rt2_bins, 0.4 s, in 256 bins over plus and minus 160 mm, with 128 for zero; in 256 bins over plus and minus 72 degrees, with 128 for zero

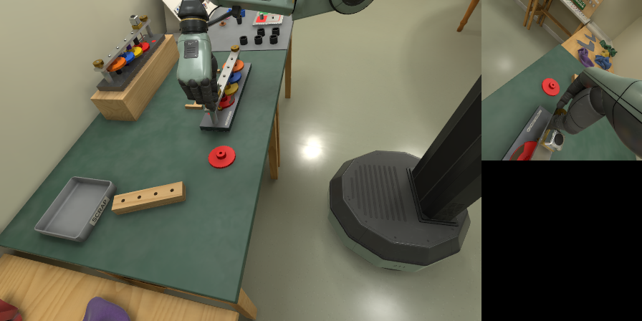R 686 189 916, 1 -3 -100, -5 100 -3, 10, tips 20 33 149, 22 69 150, 9 54 76, -14 52 67. Base. Camera 450 665 1310, 24 -58 -78, -97 -20 -15

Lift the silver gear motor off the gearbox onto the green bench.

0 128 128 128 128 128 128 217 127 122 128 127 133 128 128 128 128 128 128 129 128 128 128
